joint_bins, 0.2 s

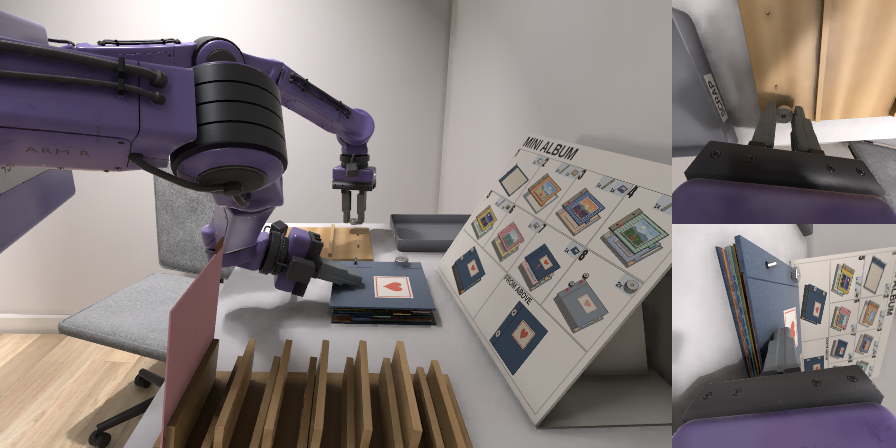R joints 85 -6 55 88 -14 105 3, 543 65 42, 93 -9 -37, 37 -3 93, 0. L joints 103 11 -10 41 28 -72 61, 647 394 43, 0 0 -100, -85 52 0, 24. Torso joints 737. Base. Camera 342 -581 348, 25 92 -30, 97 -26 0

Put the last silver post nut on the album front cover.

128 128 128 128 128 128 128 0 140 123 125 143 129 132 141 53 128 128 128 128
